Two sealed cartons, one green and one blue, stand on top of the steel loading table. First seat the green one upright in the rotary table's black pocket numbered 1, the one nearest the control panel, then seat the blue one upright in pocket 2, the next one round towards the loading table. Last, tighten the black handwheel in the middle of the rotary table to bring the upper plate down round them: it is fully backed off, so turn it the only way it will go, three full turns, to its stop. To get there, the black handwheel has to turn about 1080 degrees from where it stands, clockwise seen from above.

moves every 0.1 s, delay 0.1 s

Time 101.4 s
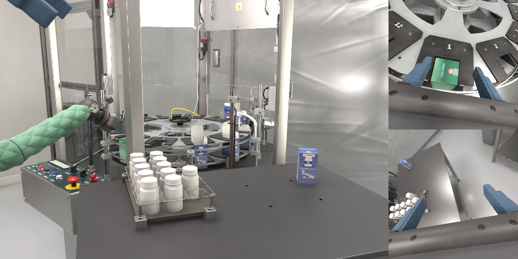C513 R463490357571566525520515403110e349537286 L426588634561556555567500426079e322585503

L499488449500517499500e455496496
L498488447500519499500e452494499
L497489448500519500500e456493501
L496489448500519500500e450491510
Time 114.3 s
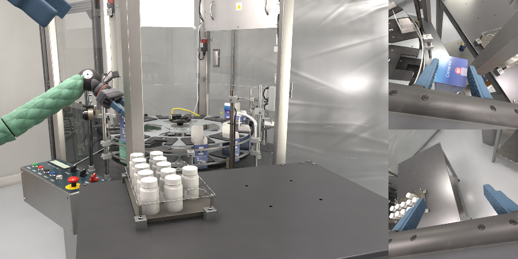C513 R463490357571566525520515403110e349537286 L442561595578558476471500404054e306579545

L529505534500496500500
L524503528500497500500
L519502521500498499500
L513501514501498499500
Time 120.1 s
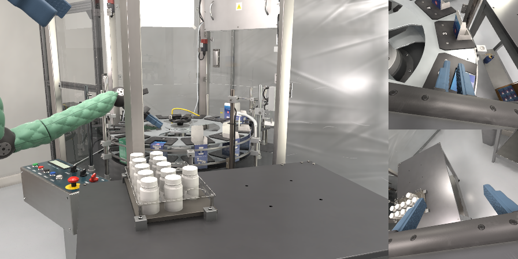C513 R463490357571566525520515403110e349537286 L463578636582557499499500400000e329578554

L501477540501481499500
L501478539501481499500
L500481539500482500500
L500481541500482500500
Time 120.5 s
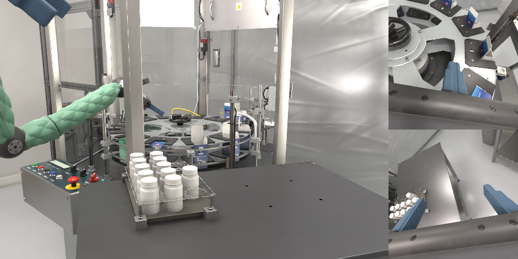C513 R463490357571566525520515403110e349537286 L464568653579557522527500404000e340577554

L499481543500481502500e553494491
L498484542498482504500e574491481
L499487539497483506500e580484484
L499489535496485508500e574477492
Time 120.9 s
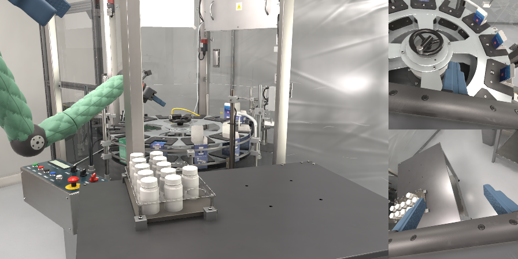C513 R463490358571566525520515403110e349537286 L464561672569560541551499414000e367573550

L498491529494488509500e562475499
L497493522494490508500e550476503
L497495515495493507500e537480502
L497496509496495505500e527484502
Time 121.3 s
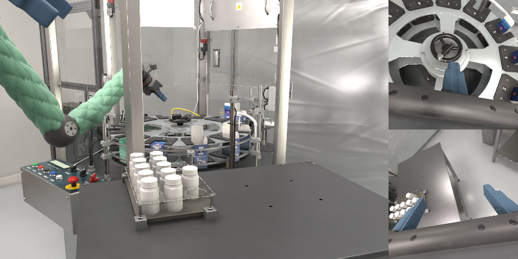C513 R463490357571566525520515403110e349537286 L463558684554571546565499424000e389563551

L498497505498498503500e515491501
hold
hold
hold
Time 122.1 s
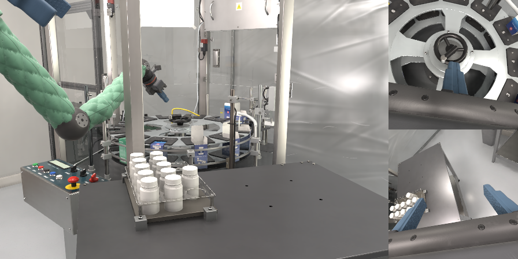C513 R463490357571566525520515403110e349537286 L468563687549574545567500426000e394559553

L516535507e501497506
L510536505e499499503
L504528502e499501501
L499517501e499501501
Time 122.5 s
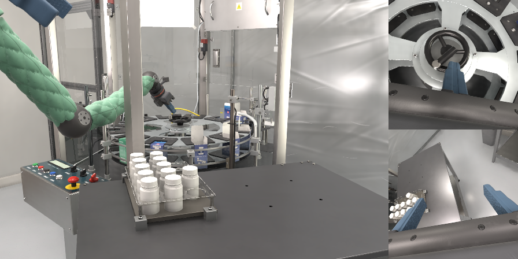C513 R463490358571566525520515403110e349537286 L475579691549575545568501426000e393559554

L494508506e498499506
L490501515e498496513
L488499525e498492522
L488499532e498488528
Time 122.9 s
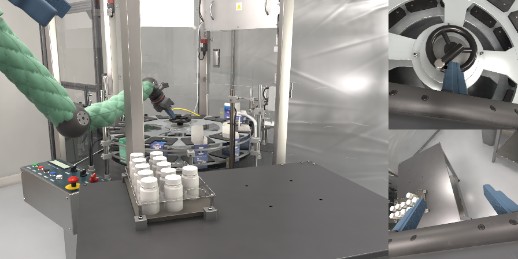C513 R463490357571566525520515403110e349537286 L472582695549574545568500426000e391558559

L495499536e502483532
L505499535e506479533
L517499529
L526499521
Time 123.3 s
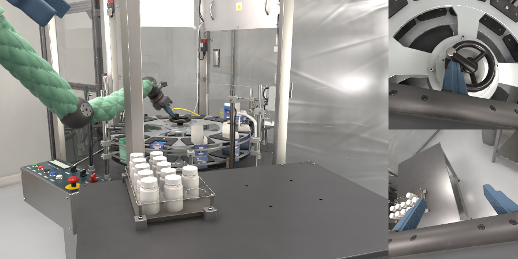C513 R463490358571566525520515403110e349537286 L472582709549574545568500426000e393550572

L532498512
L533497501
L532497490
L528497480
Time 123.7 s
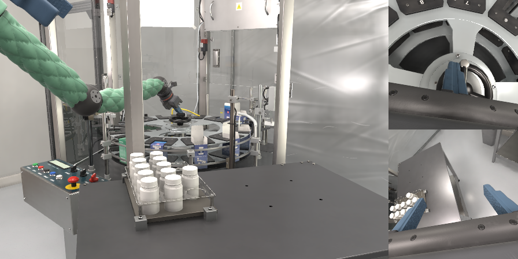C513 R463490358571566525520515403110e349537286 L486583714549575545568500426000e400542577

R498499498 L520497470
L512497464e513510469
L501498462e513512461
L490499465e506515463
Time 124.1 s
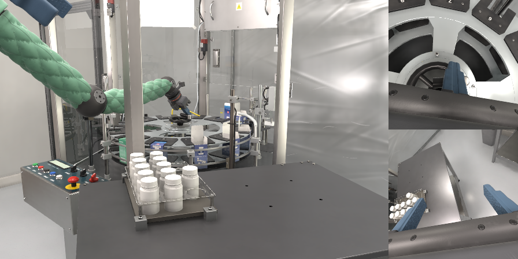C513 R463490358571566525520515403110e349537286 L493582702549574546568501426000e405546564

L478500471e496519468
L469500480e489520476
L465500491e486516487
L463500501e485512496
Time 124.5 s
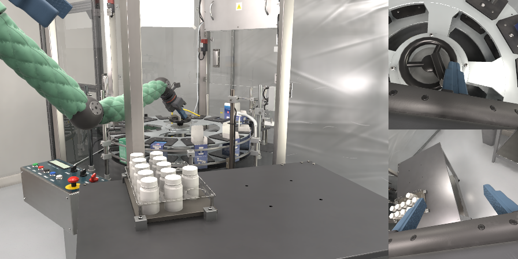C513 R463490357571566525520515403110e348537286 L484582691549574546567501426000e401555553

L466500511e487507506
L471500521e490501516
L480500530e494493526
L489500535e498486532
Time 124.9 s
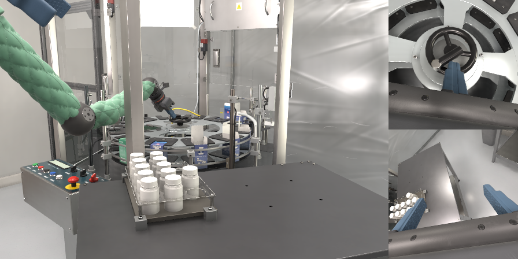C513 R463490357571566525520515403110e349537286 L472582696549574545567500426000e396556558

L501499536e503481534
L511498533e508476535
L522498525e512474530
L531498516e515473524
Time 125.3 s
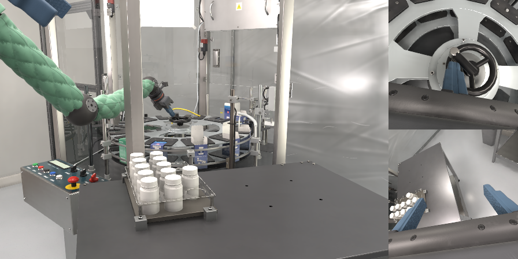C513 R463490358571566525520515403110e349537286 L473582711549575545568500426000e398547572

L534498505
L533497496
L528497485
L524497475
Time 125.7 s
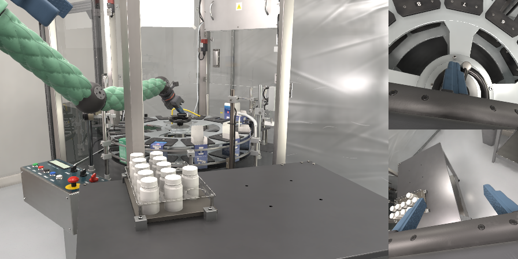C513 R463490358571566525520515403110e349537286 L488582713549575545568501426000e404540575

L515497467
L506498462
L493499464e498521467
L483500468e492522470
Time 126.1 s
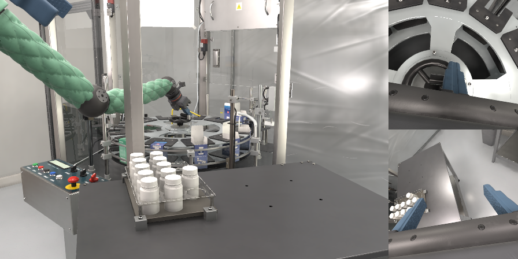C513 R463490358571566525520515403110e349537286 L493582700549574546568500426000e406547562

L472500476e488522474
L465500487e486519483
L463500497e485515492
L465500506e486509501
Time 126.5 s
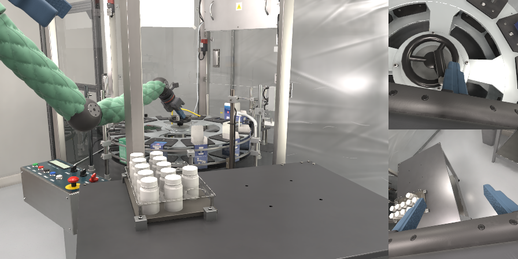C513 R463490357571566525520515403110e349537286 L482582691549574546567501426000e400556553

L471500517e489502512
L475500527e492496522
L484500534e497489529
L495499537e501483534
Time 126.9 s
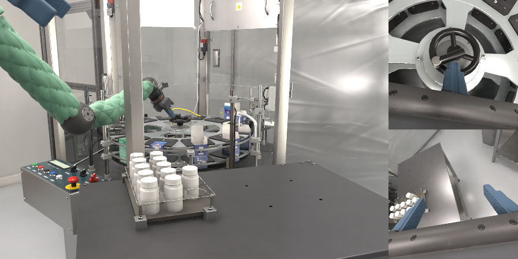C513 R463490357571566525520515403110e349537286 L471582698549574545567500426000e396555560

L507499535e506478535
L517499528e510475532
R499499499 L527498519e514474525
L534497509e517475519
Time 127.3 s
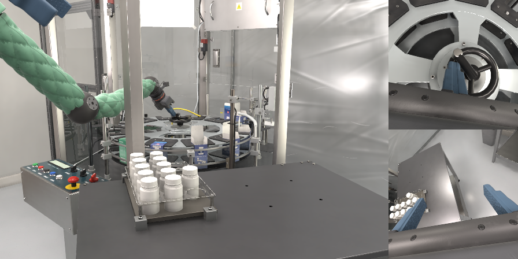C513 R463490358571566525520515403110e349537286 L475582713549575545568500426000e399545574

L533498498
L530497490
L525497479
R498499499 L520497469
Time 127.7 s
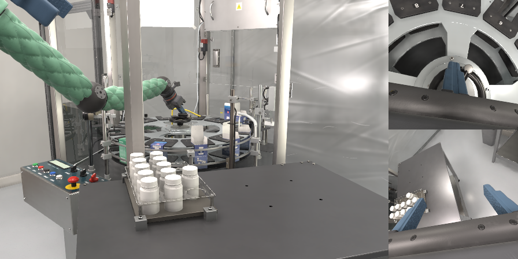C513 R463490358571566525520515403110e349537286 L489582712549575545568501426000e405541574

L510498464
L499498464
L487499466e495521469
L477500471e489523472
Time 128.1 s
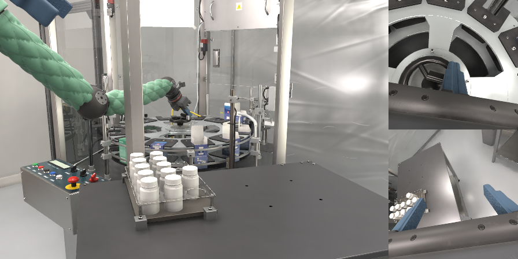C513 R463490358571566525520515403110e349537286 L493582697549574546568501426000e405549560

L468500482e486520480
L464501492e485516487
L468500500e488510495
L477500503e492505500
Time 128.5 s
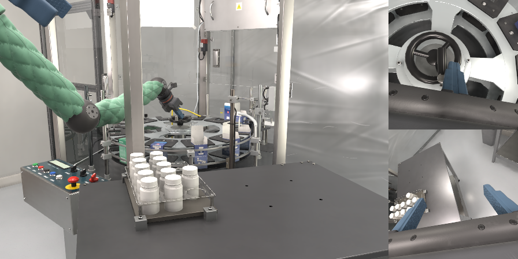C513 R463490357571566525520515403110e349537286 L480582691549574546567501426000e399556552

R499499500 L484500505e495502504
L488499506e497501505
L492499505
L494499504
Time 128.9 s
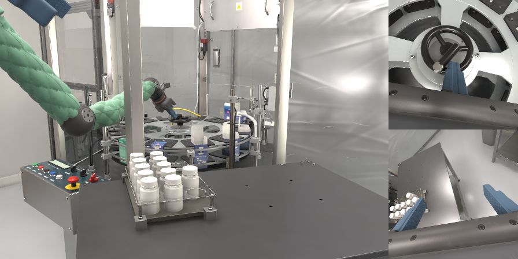C513 R463490358571566525520515403110e349537286 L474582692549574545567500426000e397558553

hold
L496499502
hold
hold
L499498498
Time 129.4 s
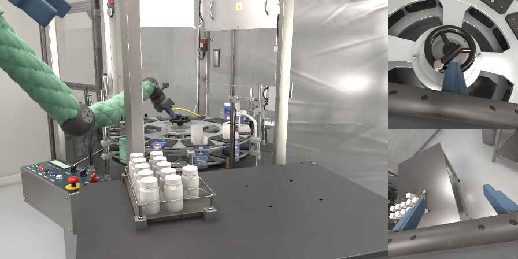C513 R463490357571566525520515403110e349537286 L474582693550574545567500426000e396558554

L502495494
L502486495
L501476498
L500469500
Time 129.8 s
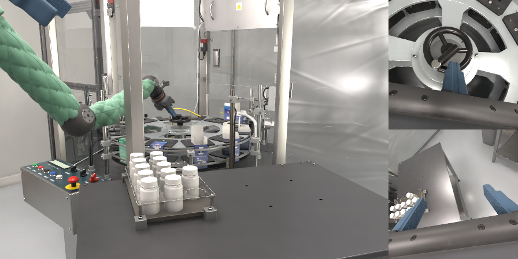C513 R463490358571566525520515403110e349537286 L474577691549574545568500426000e398557552

L499468500e508493504
L498479500e504495504
Le502497502
L499499500
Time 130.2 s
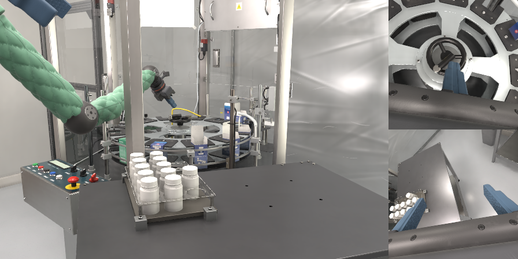C513 R463490357571566525520515403110e348537286 L475568691549574546568501426000e400555553

hold
L498498499500500500540
L493493494501499498540
L486487488502499496540
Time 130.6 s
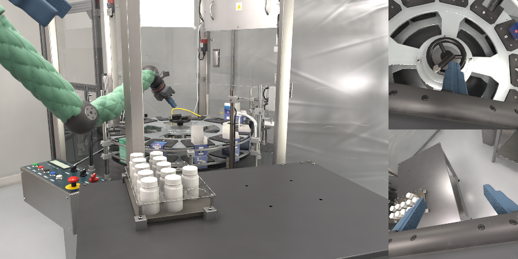C513 R463490358571566525520515403110e349537286 L474567690550574546568500427012e400556551

L479481482504500495540
L475477478506500494540e488517474
L473474476506500493540e486517472
L474476478505500493537e487514474
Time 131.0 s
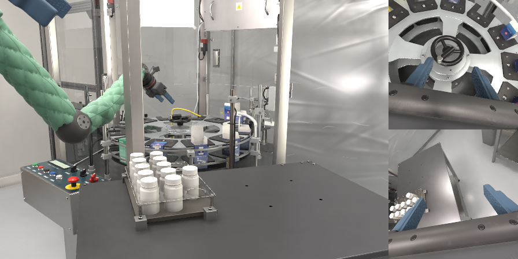C513 R463490357571566525520515403110e349537286 L464558681555565552568500427093e395563540

L479480482505500494500e490511479
L484486488504500496500e493508485
L492493494e498503492
Le501500498
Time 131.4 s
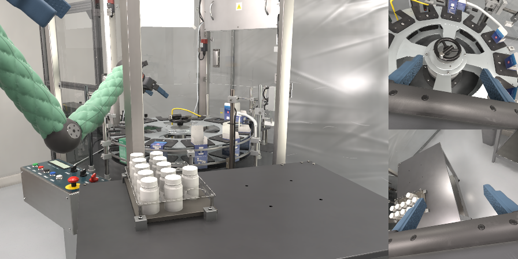C513 R463490357571566525520515403110e349537286 L457552674559559555568500427110e391567533

hold
hold
hold
hold
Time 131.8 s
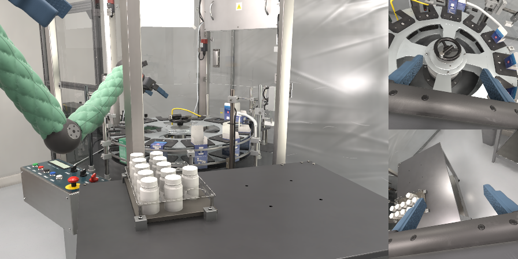C513 R463490357571566525520515403110e349537286 L457552675559559555568500427110e391567533

hold
hold
hold
hold
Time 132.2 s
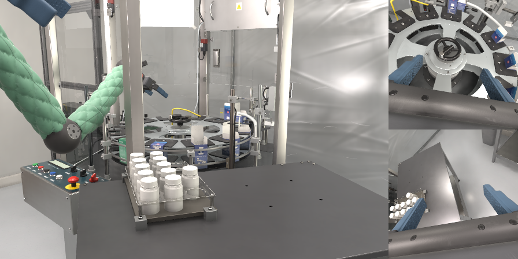C513 R463490357571566525520515403110e349537286 L457552674559559555568500427110e391567533

hold
hold
hold
hold
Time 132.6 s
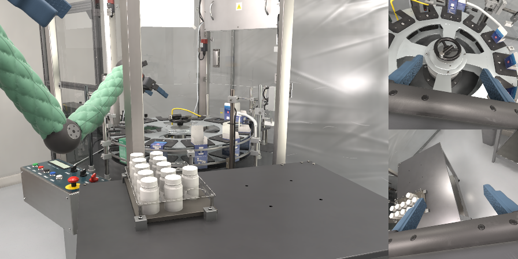C513 R463490357571566525520515403110e349537286 L457552675559559555568500427110e391567533

done
